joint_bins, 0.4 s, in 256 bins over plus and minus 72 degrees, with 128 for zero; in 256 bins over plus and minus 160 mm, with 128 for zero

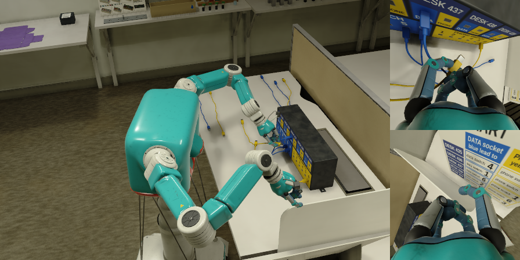R joints 65 78 -38 117 -112 82 53, 532 -336 1026, 64 0 -77, -77 0 -64, 0, tips 0 16 97, 19 0 123, 0 -15 74, -18 0 123. L joints 64 65 -66 127 -135 67 65, 489 198 852, 59 -19 -78, 74 -25 62, 0, tips 0 -17 96, 13 0 121, 0 16 70, -11 0 120. Torso joints 357. Base. Camera 369 -1323 2014, -14 80 -58, 99 13 -7

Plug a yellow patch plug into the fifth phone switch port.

128 128 128 128 128 128 128 0 128 128 128 128 128 128 128 128 128 128 128 128 139 79 123 93 116 165 163 0 128 128 128 128 128 128 128 128 128 128 128 128 128 128 128 128
